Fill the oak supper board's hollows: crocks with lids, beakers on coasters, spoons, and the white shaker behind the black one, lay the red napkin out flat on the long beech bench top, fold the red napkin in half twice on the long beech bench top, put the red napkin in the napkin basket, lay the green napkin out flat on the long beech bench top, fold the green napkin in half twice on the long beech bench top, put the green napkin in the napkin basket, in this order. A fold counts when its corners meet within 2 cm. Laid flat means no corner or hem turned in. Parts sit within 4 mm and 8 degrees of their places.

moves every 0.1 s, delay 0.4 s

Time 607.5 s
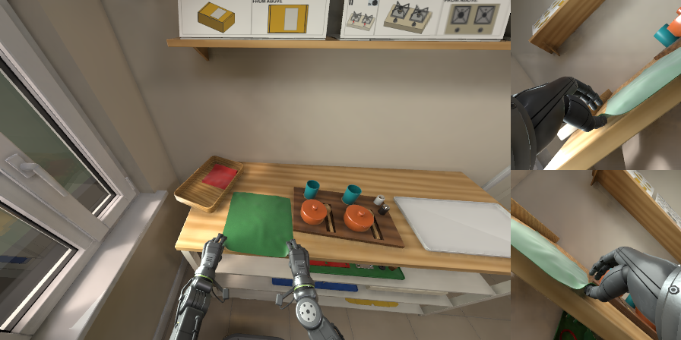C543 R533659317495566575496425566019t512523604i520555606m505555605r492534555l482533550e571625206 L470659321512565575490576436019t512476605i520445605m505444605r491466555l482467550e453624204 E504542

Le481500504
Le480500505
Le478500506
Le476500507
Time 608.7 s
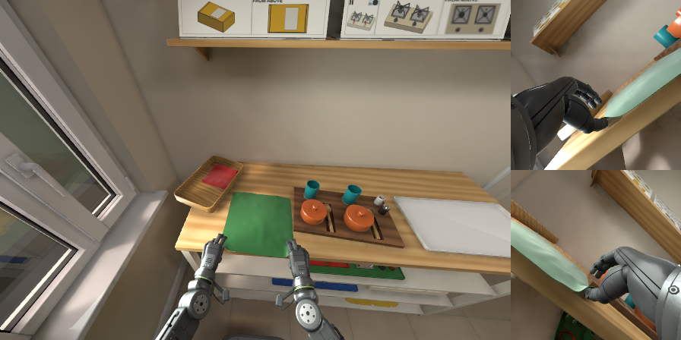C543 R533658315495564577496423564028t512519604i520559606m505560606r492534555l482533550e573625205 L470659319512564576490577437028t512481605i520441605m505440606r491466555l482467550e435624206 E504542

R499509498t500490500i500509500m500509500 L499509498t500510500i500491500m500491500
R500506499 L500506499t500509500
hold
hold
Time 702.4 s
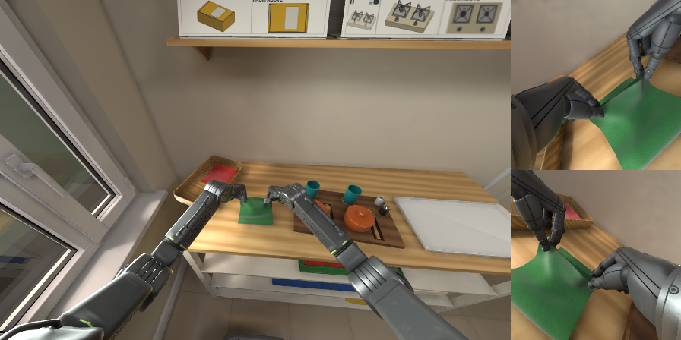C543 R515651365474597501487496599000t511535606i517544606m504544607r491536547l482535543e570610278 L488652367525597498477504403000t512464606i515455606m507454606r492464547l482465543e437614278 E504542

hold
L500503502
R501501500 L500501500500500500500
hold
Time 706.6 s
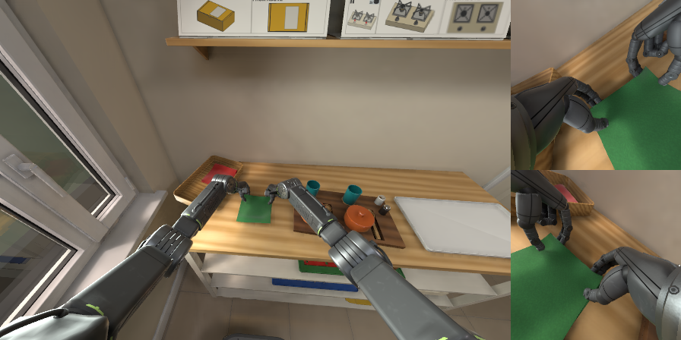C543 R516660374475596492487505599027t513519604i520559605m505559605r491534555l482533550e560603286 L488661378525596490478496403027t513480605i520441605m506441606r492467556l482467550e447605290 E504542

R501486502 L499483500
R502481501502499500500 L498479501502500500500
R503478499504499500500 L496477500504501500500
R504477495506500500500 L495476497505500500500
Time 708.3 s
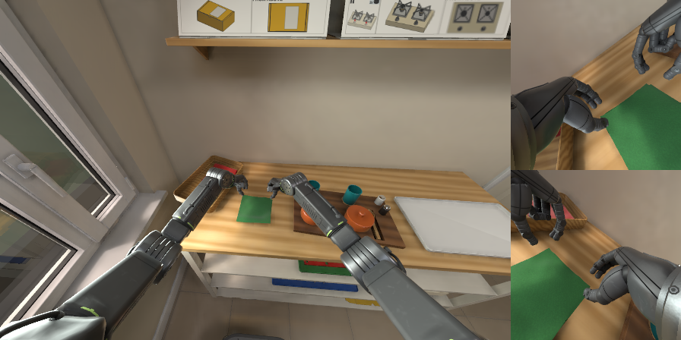C543 R517649374474597499487497599027t513519604i520559605m505559605r491534555l482533550e567604284 L486649377525597496477502403023t513479605i520442605m506443606r492467556l482467550e441608286 E504542

L499517504t500496500i500505500m500505500
L499514506500500500500t500495499i500503499m500503499l500500499
L498511506t500498500m500502500
L498508505t500497499i500503499m500502499
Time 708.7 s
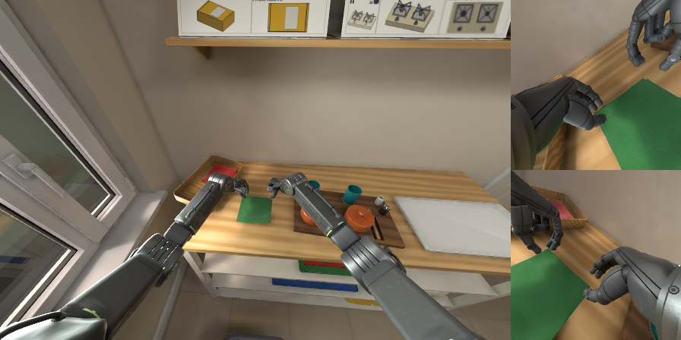C543 R517649374474597499487497599027t513519604i520559605m505559605r491534555l482533550e567604284 L488655376525597496477502403012t513473605i520448606m505448605r492466556l482467550e443609285 E504542

L498507504t501492497i499504498m500504498r500500498l500500499
L498505502t500499500i499500500m500501500r500501500l500500501
Lt500496499i500501500m500501500r500500499l500500499
Lt500493498i500503499m500503499r500500498l500500498
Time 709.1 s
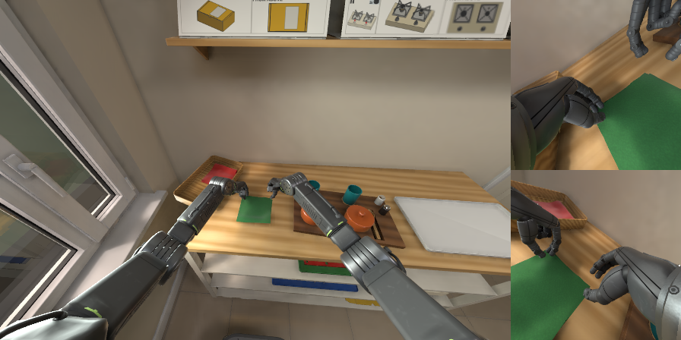C543 R517649374474597499487497599027t513519604i520559605m505559605r491534555l482533550e567604284 L487660378526597496477502403005t513469604i520452605m505451605r492466556l482467550e445607287 E504542

Lt499504501i501499501m500498501r500500501l500500501
Ll500500501
Lt500506502i500498501m500496502
hold
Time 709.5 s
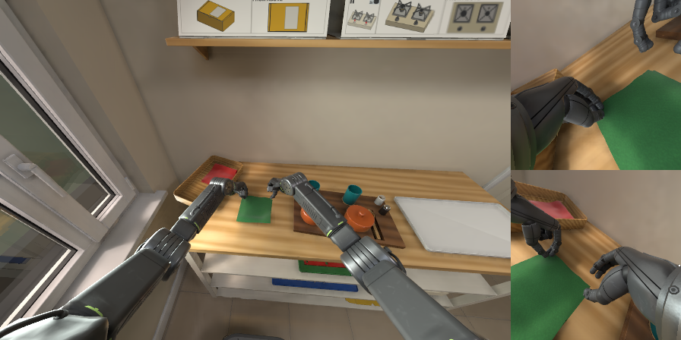C543 R517649374474597499487497599027t513519604i520559605m505559605r491534555l482533550e567604284 L487662379525597496477502403000t513465603i519454604m505454604r492466555l482467549e446606288 E504542

hold
L499498500
L499496500t500501500i500498500m500496502
L498491500m500495502
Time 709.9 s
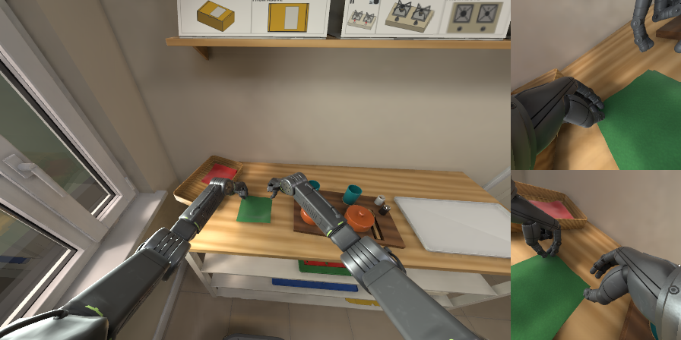C543 R517649374474597499487497599027t513519604i520559605m505559605r491534555l482533550e567604284 L486662379525597496477502403004t513469605i520452605m505453605r492466556l482467550e446606288 E504542

L498485498t500502500i500498500m500495501
L498479496t500506500i500494500m500494500
L498474494t500502500i500498500m500500499e487500498
L498471493t500506500i500494500m500496499
L497471492t500507500i500494500m500495499
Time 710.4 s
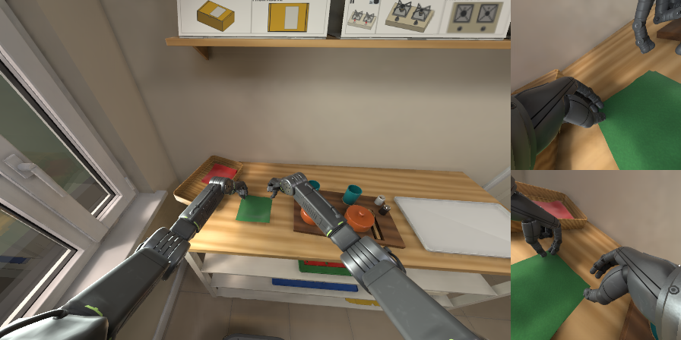C543 R517649374474597499487498599027t513519604i520559605m505559605r491534555l482533550e567604284 L486660379525597496477502403008t513470605i520451605m505448607r492466556l482467550e445606288 E504542

L498479493
hold
hold
hold
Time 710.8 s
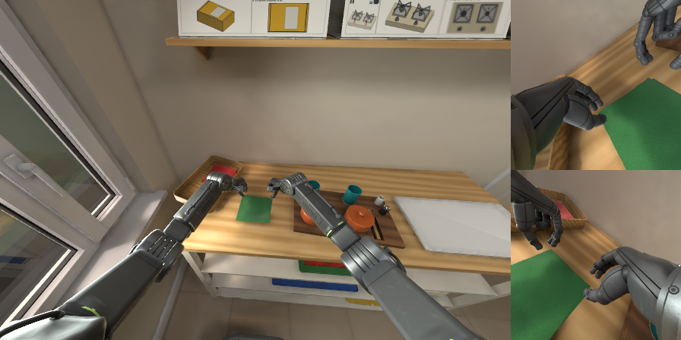C543 R517649374474597499487498599027t513519604i520559605m505559605r491534555l482533550e567604284 L485652378525597497477502403020t513477605i520444605m505444605r492466556l482467550e441607287 E504542

hold
R502494497501500499500 L496497498501501501500
R504489494502500498500i500501500m500501500 L491495496501501502500t500501500i500499500m500499500
R508482488504500496500 L484492494502502503500
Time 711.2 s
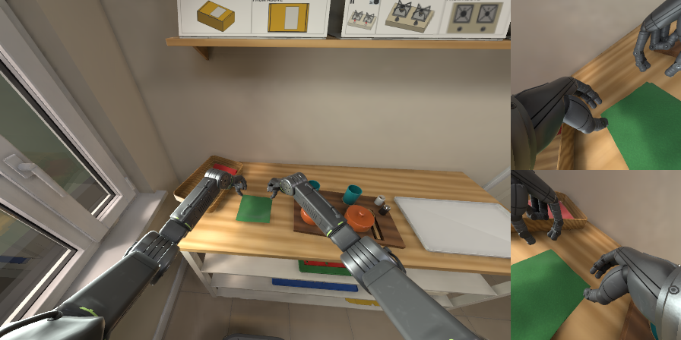C543 R517649374474597499487498599027t513519604i520559605m505559605r491534555l482533550e567604284 L485649377525597496477502403026t512480605i520442605m505441605r492466556l482467550e440607286 E504542

R512476483505500494500t500498500i500502500m500502500 L477490492502503504500t500501500i500498500m500499500
R515471478506500492500 L473487491503504505500t500501500i500499500
R517468475507500492500t500497500i500502500m500502500 L470485490503504505500t500501500i500499500m500499500
R519472471507500493500t500498501m500502500e532504482 L468486490503504505500t500501500
R520478467508501495500t500498501i500502500m500503500e533505477 L467488490503504505500t500501500i500499500m500499500
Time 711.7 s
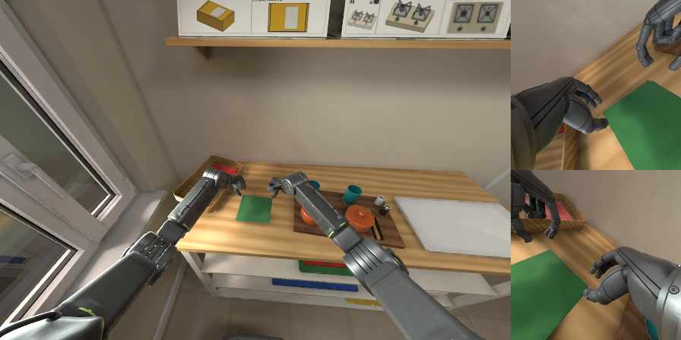C543 R519646372477597502487495599028t513519604i520560605m505560605r491534555l482533550e571605282 L482648376523597497476503403028t512481605i520441605m505440605r492466556l482467550e436608285 E504542

R522483463508501497500i500502500m500502500 L465491490503504505500
R522485461507501498500t500498500i500503500m500502500 L465495490504504505500t500501500
R522486460507501498500 L464498489504504505500
R521487460507502498500t500498500i500502500m500502500 L464500490504504506500
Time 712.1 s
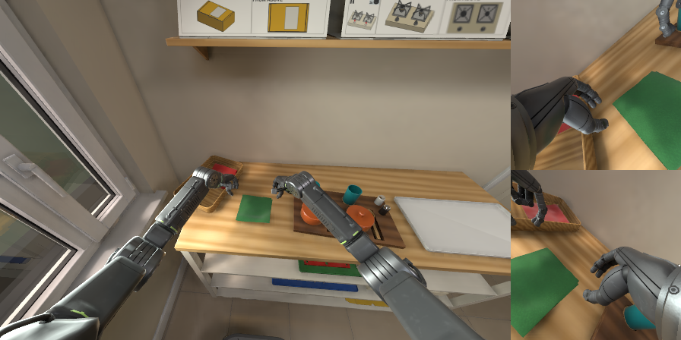C543 R525637365484598509486488598033t512516604i520562605m505562605r491534555l482533550e581607277 L473644373518598500472505404030t512482605i520440605m505439605r492466556l482467550e428608282 E504542

R522488461507502497500t500498500m500502500 L464501490503504506500
R522488461507502497500t500498500i500502500m500502500 L464501490503504505500i500499500m500499500
R522488462508502498500t500498500i500502500m500502500 L464501490504504505500
R522489461508502498500t501498500i500502500m500502500 L464501490504503505500t500501500
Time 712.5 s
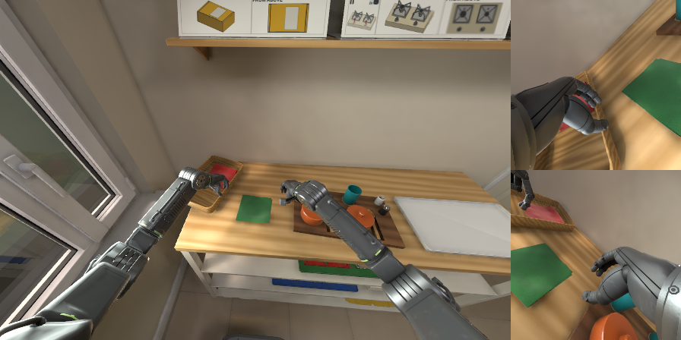C543 R532632354487597518487480597038t512514605i520565605m505565605r491534555l482533550e591609267 L461643371512599503467507406031t512482605i520439605m505439605r492466556l482467550e419608278 E504542

R522492461508501498500t501498500i500502500m500502500 L464502490504503505500
R523495460507501498500t500497500i500502500m500502500 L464503490504503505500
R522498459507500498500i500502500 L466507491503503504500
R522500458507500498500t500498500i500502500m500502500e529484456 L469513492502502503500
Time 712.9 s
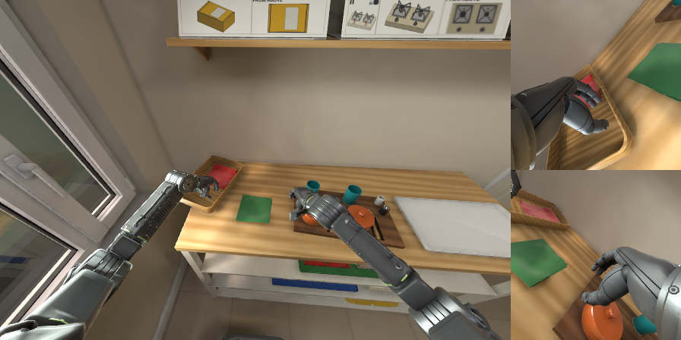C543 R539628343490596527489472596042t512512605i520567605m505567605r491534555l482533550e600610256 L450643368507600506463508407032t512483605i520438605m505438605r492466556l482467550e412606273 E504542

R522500458508500498500t500498500 L475520493501502502500
R522500459508500498500t500498500i500502500m500502500 L480526494
R520500461507500499500 L487530496
R519500463507500499500m500502500 L492532498
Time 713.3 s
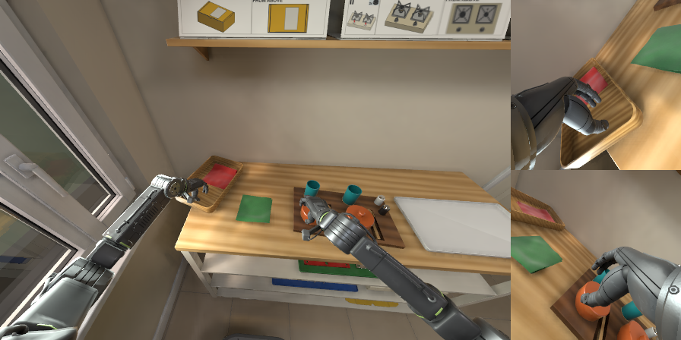C543 R546627331492593535490465593047t513509605i520569605m505569605r491534555l482533550e609607242 L439645365502599510460510409033t512483605i520438605m505438605r492466556l482467550e406605268 E504542

R516500469506500499500t500499500i500501500m500501500 L496527499
R513500477 L499521500
R508499485
R504499492501500499500 L500506500
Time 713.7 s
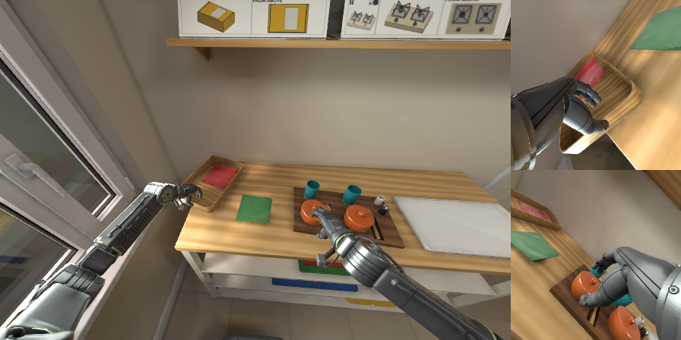C543 R553626320493590542489457590051t512507605i520571605m505571605r491534555l482533550e617600229 L433653364501599511458510410033t512483605i520438605m505438605r492466556l482467550e406606267 E504542

hold
hold
hold
hold
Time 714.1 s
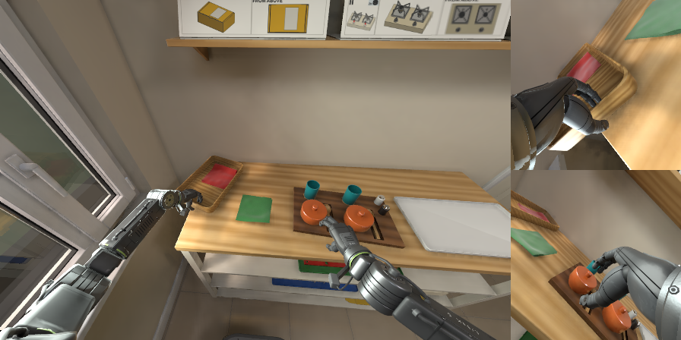C543 R557626313494588546489453588052t512507605i520572605m505572605r491534555l482533550e620595222 L432659364501599511458510410033t512483605i520438605m505438605r492466556l482467550e407607267 E504542

L500499498500499498500t501498500i500502500m500502500
L500498497499499496500t501493499i500504499m500503499r500500499
Lt500498500i500502500m500502500
L500499498t500496500i500505500m500505500
Lt500497500
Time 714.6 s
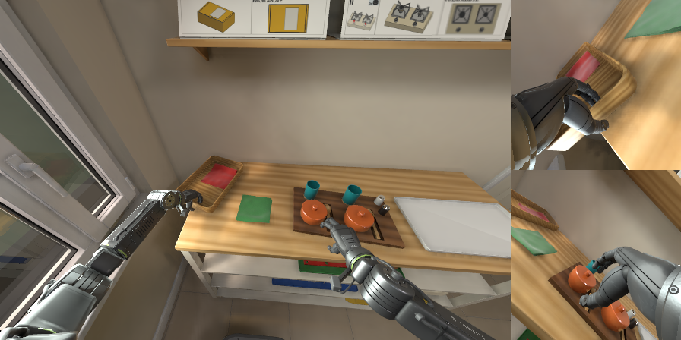C543 R558626312494588546489453588053t512507605i520572605m505572605r491534555l482533550e620595222 L432660364501599511458510410032t512483605i520438605m505438605r492466556l482467550e408607267 E504542

Lt500496500i500505500m500505500r500500501
Lt500496499m500502499
Lt501487496i499507498m500506498r500500498l501500499
Lt500501500i500501500m500501500r499500500l501500500
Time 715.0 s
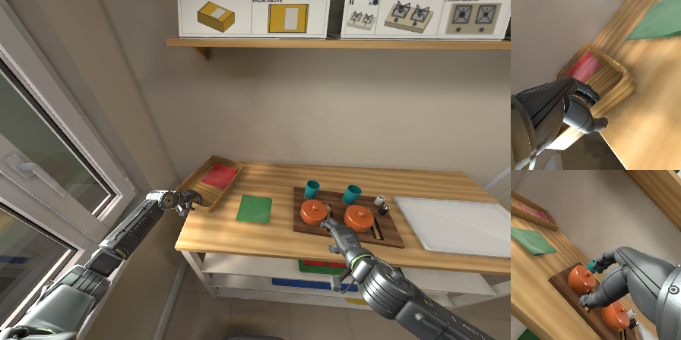C543 R558626312494588546489453588053t512507605i520572605m505572605r491534555l482533550e620595222 L432660364504599510459511409022t513478604i520444605m505443605r492466555l482467550e407607267 E504542

Lt501494499i500504499m500504499r500500499l500500499
Lt501488496i499506498m500506498r500500498l500500498
Lt501488496
Lt501485494i499507498m499506498r500500498l501500498
